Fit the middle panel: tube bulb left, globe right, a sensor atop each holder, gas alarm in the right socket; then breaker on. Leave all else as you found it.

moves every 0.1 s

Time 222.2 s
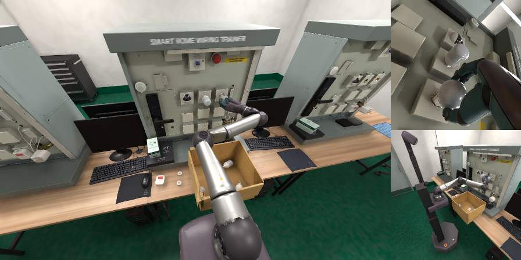C543 R549611433482500598405475482050t515514624i524579625m506579625r490541562l479540556e508614348 E488543

R501499498486500568500r500500497l500500498
R501499498486500568500t502514498r500500497l500500498e492463491
R501499498487500568500
R501499498487500568500i499492499r500501497l500501498
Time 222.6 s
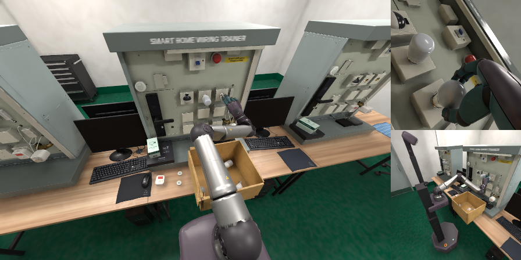C543 R550611433481500598457410492050t516513624i524579625m507578625r491540559l479540554e506600345 E488543

R501499498486500568500e492452481
R501499498486500568500
R501499498486500568500t500515498i499493499m499493498r499501499l500501498
R501499498486500568500
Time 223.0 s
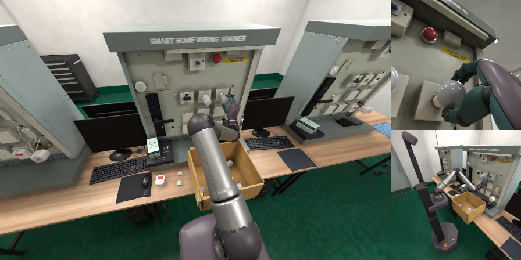C543 R550611433481500598529405505050t516513624i524578625m506577625r490541557l479541552e504582337 E488543

R501499498486500568500e510440463
R501499498485501568500r500501499
R501499498485501568500
R501499498485500568500
